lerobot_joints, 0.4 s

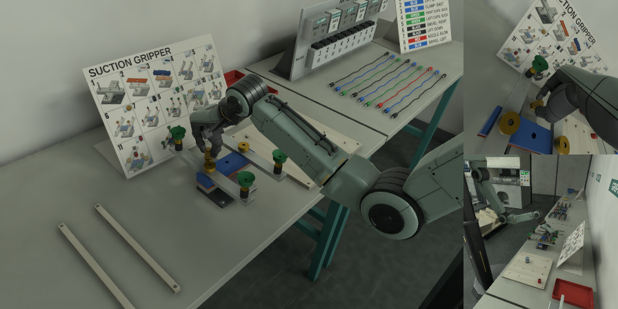R joints 61 20 89 -12 -71 9, 362 -572 77, -9 -7 -99, 31 -95 4, 4, tips 14 39 147, 24 71 150, 8 53 79, -13 50 70. Torso joints 749. Base. Camera 611 143 669, -32 -71 -62, -93 36 6
{"j1.pos": 61.2, "j2.pos": 19.7, "j3.pos": 88.9, "j4.pos": -12.0, "j5.pos": -70.7, "j6.pos": 8.6, "grip.pos": 3, "thumb_x.pos": 13.9, "thumb_y.pos": 39.3, "thumb_z.pos": 147.5, "index_x.pos": 23.7, "index_y.pos": 71.4, "index_z.pos": 149.9, "middle_x.pos": 8.2, "middle_y.pos": 52.9, "middle_z.pos": 78.6, "ring_x.pos": -13.3, "ring_y.pos": 49.7, "ring_z.pos": 70.1, "t1.pos": 749.0, "forward.pos": 0.0, "left.pos": 0.0, "turn_left.pos": 0.0}

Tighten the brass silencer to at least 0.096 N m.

{"j1.pos": 54.8, "j2.pos": 25.0, "j3.pos": 80.8, "j4.pos": -32.3, "j5.pos": -82.2, "j6.pos": 44.1, "grip.pos": 0, "thumb_x.pos": 26.4, "thumb_y.pos": 59.3, "thumb_z.pos": 141.5, "index_x.pos": 25.2, "index_y.pos": 51.7, "index_z.pos": 142.5, "middle_x.pos": 8.2, "middle_y.pos": 53.3, "middle_z.pos": 76.3, "ring_x.pos": -13.3, "ring_y.pos": 51.1, "ring_z.pos": 67.4, "t1.pos": 749.1, "forward.pos": 0.0, "left.pos": 0.0, "turn_left.pos": 0.0}
